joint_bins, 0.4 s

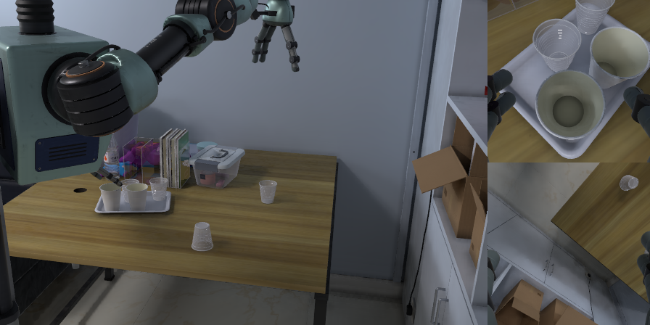R joints 106 -22 11 7 -115 -65, 622 8 634, 0 0 -100, 0 100 0, 126, tips 0 -75 146, 12 74 147, -12 74 147. L joints -5 53 45 -68 29 -155, 437 721 124, 69 12 -72, 18 -98 0, 103, tips 0 61 146, 12 -59 147, -12 -59 147. Torso joints 849. Camera -225 -1078 851, 54 77 -33, 82 -56 2

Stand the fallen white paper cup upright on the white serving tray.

128 128 128 128 128 128 255 128 128 128 128 128 128 128 128 128 127 128 128 129 128 127 207 128 128 128 128 128 128 128 128 128 161
